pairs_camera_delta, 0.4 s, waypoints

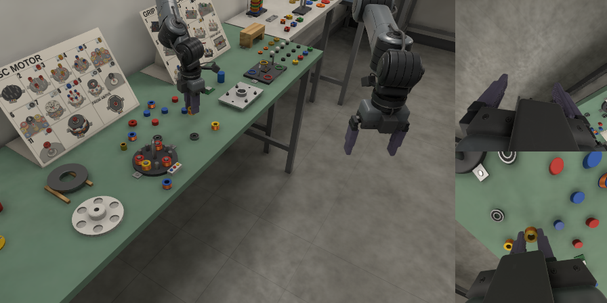R -122 -152 1281, -3 76 65, -60 -53 60, 26. L 338 -8 883, -3 76 65, -100 -2 -2, 94. Base. Camera 788, 3 -76 -65

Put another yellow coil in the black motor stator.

R: position x=-90 y=+63 z=-99 rotation rx=+0.2 ry=+0.1 rz=+0.0 grip=-6 | L: position x=+0 y=+0 z=+0 | base forward=+0 left=+0 turn_left=+0.0
